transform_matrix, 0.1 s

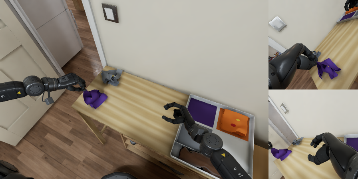R 516 -78 982, -9 90 -42, 98 16 14, 33, tips 15 23 124, 24 71 125, 6 71 125, -10 40 66, -22 40 59. L 444 360 997, 32 -16 -93, -83 42 -36, 0, tips 13 -40 125, 24 -49 125, 6 -48 125, -10 -43 56, -22 -42 51. Base. Camera 182 -123 1613, 50 31 -81, 47 -88 -5
right matrix: -0.191 0.977 -0.091 0.516 0.399 0.162 0.903 -0.078 0.897 0.136 -0.421 0.982; gripper: 0.033; thumb: 0.015 0.023 0.124; index: 0.024 0.071 0.125; middle: 0.006 0.071 0.125; ring: -0.010 0.040 0.066; little: -0.022 0.040 0.059
left matrix: -0.448 -0.835 0.320 0.444 -0.894 0.420 -0.155 0.360 -0.005 -0.356 -0.935 0.997; gripper: 0.000; thumb: 0.013 -0.040 0.125; index: 0.024 -0.049 0.125; middle: 0.006 -0.048 0.125; ring: -0.010 -0.043 0.056; little: -0.022 -0.042 0.051
base: 0.000 0.000 0.000

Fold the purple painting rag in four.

right matrix: -0.190 0.978 -0.091 0.516 0.398 0.161 0.903 -0.079 0.897 0.135 -0.420 0.982; little: -0.021 0.040 0.059
left matrix: -0.439 -0.839 0.321 0.449 -0.898 0.412 -0.153 0.345 -0.004 -0.356 -0.935 0.996; thumb: 0.016 -0.054 0.120; index: 0.022 -0.042 0.123; middle: 0.006 -0.044 0.123; little: -0.021 -0.041 0.052
base: 0.000 0.000 -0.001
